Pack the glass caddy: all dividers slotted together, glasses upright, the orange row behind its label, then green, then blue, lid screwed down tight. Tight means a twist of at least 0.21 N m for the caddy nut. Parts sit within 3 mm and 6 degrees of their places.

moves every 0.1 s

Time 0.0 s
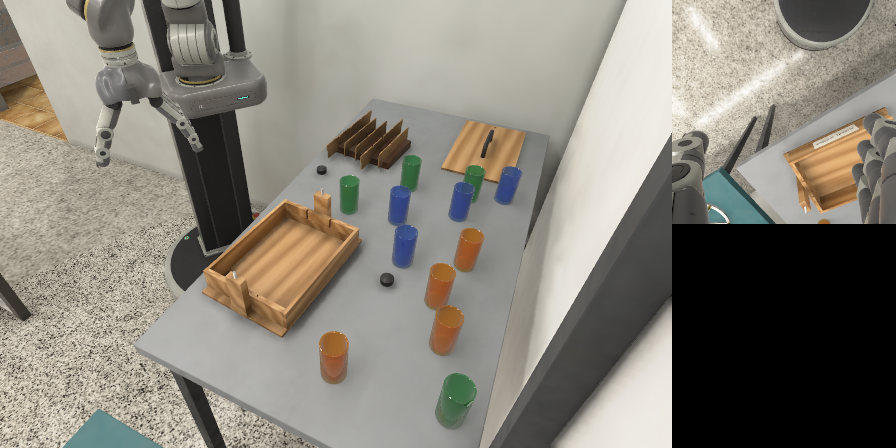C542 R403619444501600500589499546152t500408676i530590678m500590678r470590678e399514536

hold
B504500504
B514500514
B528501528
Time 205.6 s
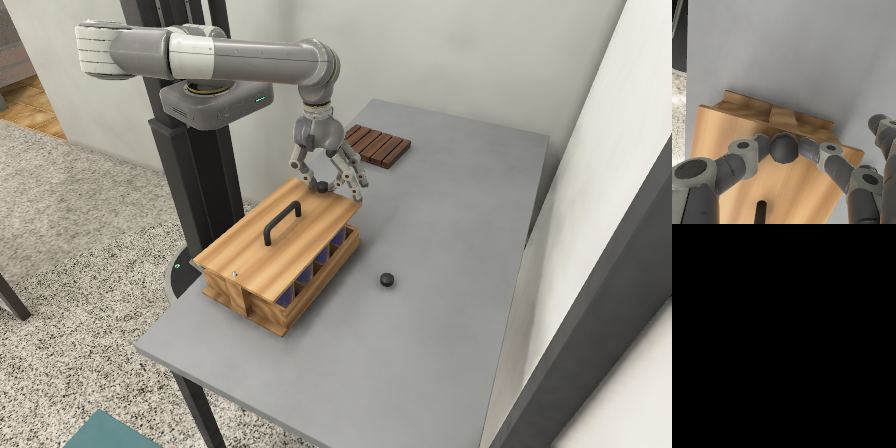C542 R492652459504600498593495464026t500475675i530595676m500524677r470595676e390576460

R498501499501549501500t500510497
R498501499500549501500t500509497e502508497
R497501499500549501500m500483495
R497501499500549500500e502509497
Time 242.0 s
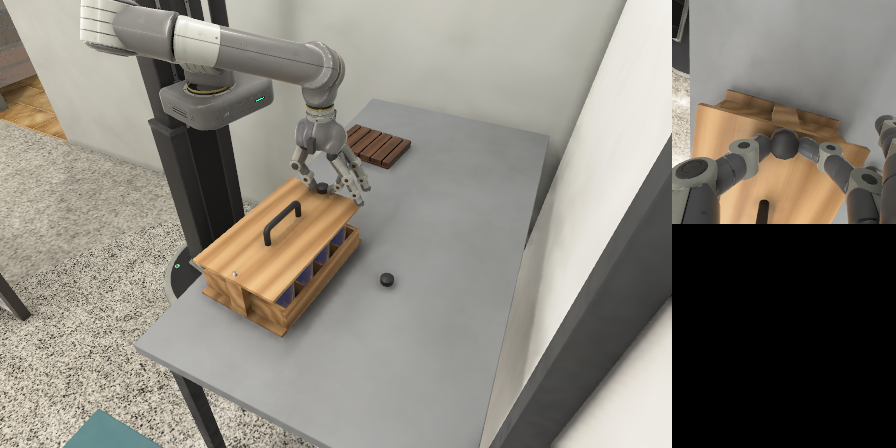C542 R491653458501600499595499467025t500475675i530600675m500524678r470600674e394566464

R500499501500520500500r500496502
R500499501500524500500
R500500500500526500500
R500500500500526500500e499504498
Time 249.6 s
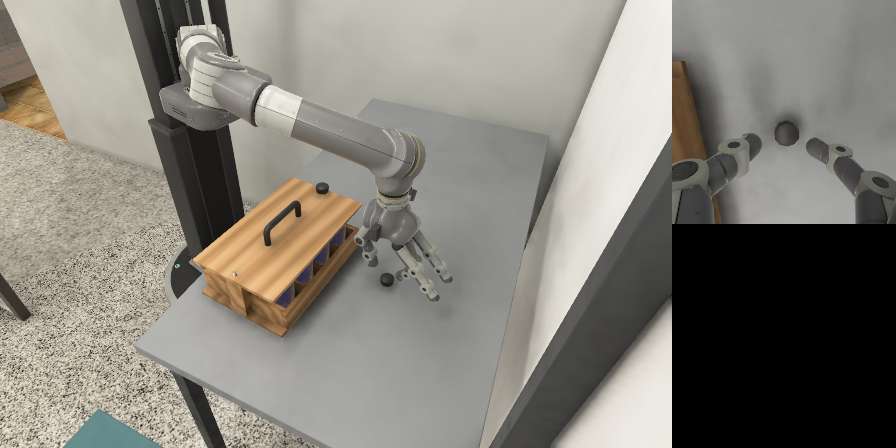C542 R528674412503600497581496441046t500464676i530625657m500534678r470625657e440592461

R501509498500497500500
R502517497500496500500
R502518498500497500500
R501514500t500505500m500497501
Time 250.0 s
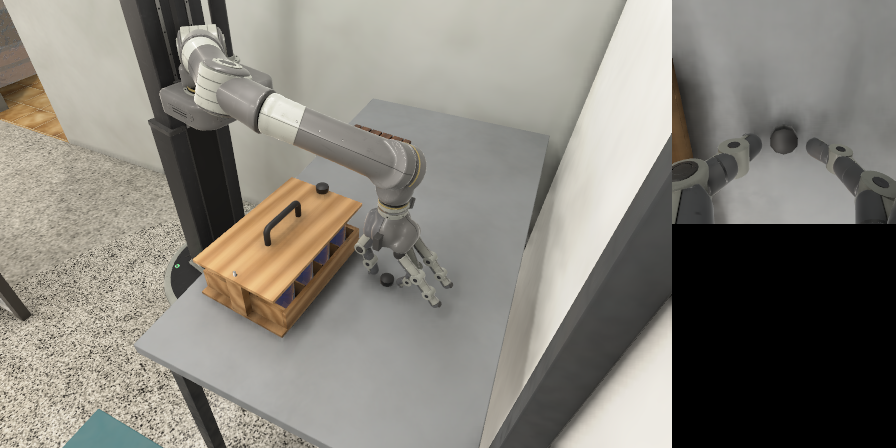C542 R528680411503600498584496445046t500464676i530625657m500534678r470625657e442596461

R501507500t500513500m500489501
Rm500489500
R500501500t500503499m500496499
Rt500510497i500496504m500485495r500496504
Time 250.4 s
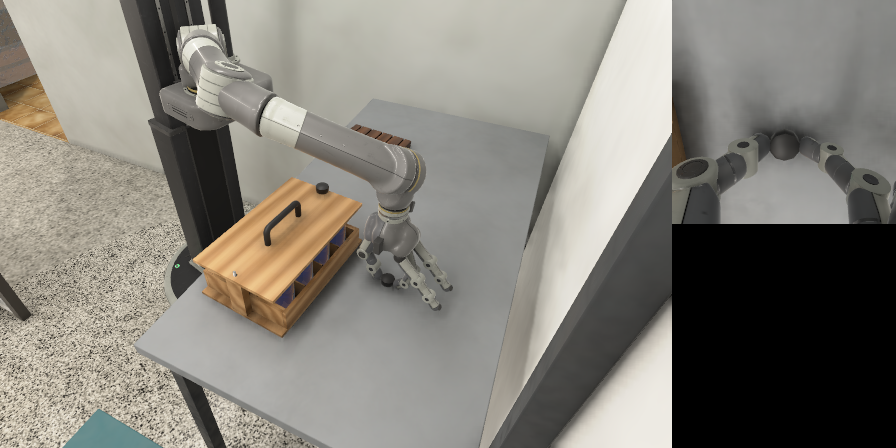C542 R529682411503600497584496445028t500474676i530625657m500526678r470625657e442597461

Rt500517493i500493506m500474489r500493506
R500501500t500524490i500493506m500465484r500493506
Rt500524490i500492506r500492506
Ri500492506m500466484r500492506
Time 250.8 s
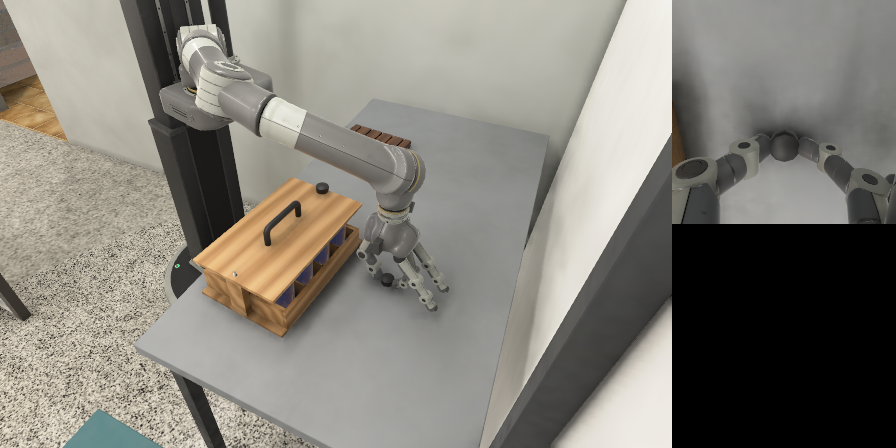C542 R529682411503600497584496445024t500476675i530617663m500523677r470617663e442597461

R500498500i500492506r500492506
R497486499500498500500i500492505r500492505
R492471498500495500500i500492505m500465484r500492505e488484499
R485459497500491499500i500493504r500493504e482477497
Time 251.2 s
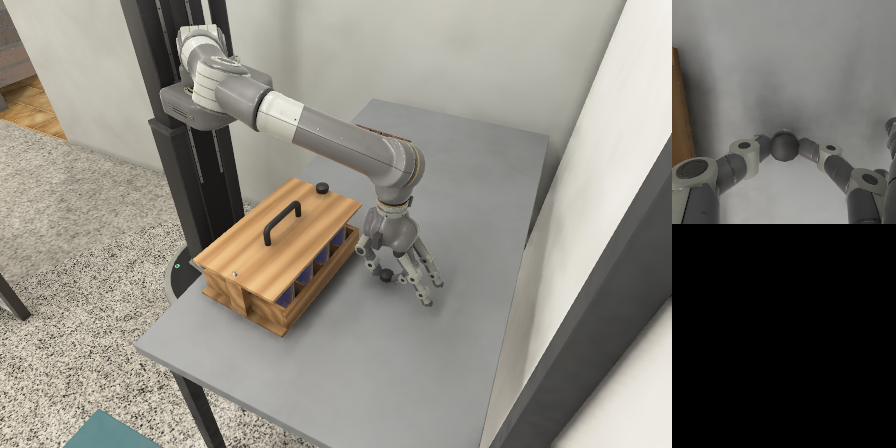C542 R528678411503600498585496447024t500476675i530608670m500523677r470608670e440593460

R478456495500487500500i500493504r500493504e478473498
R472458492500485500500e475473498
R467462491501485500500i500495502r500495502e472476499
R461467490501485500500e468478499
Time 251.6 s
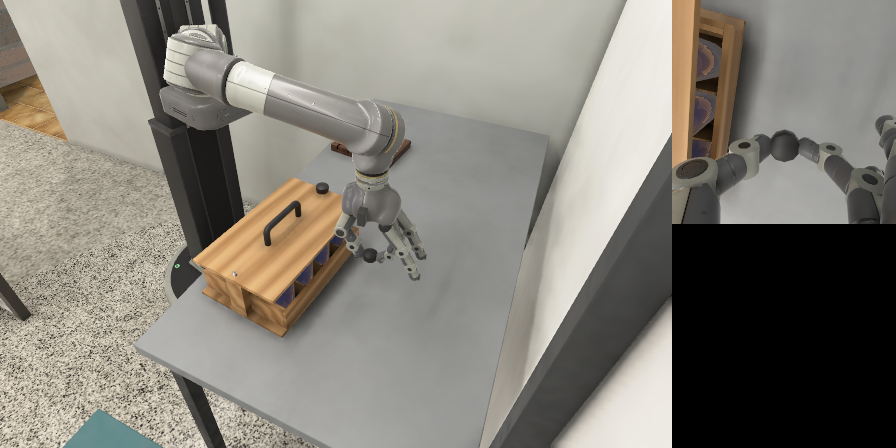C542 R515658408504600498595495468024t500476675i530600674m500523677r470600674e428582459

R458470491501485501500i500497501r500497501e466479501
R455473490500485501500i500496501r500496501e465480502
R453478488500486501500e465483503
R450481486501486501500e466486504
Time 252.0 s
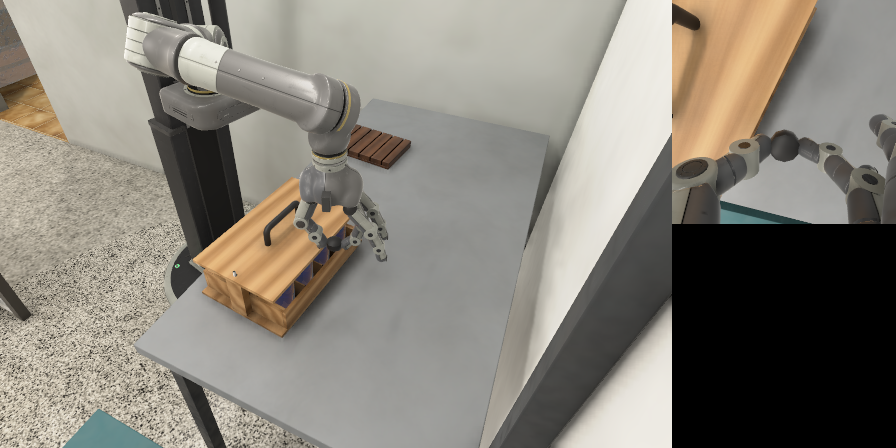C542 R496646403504600498599495490024t500476675i530594676m500523677r470594676e412573460

R449483485501486500500e468488504
R450487486501486500500e469490505
R451490487500486501500e471491506
R451496488500486501500e471495506
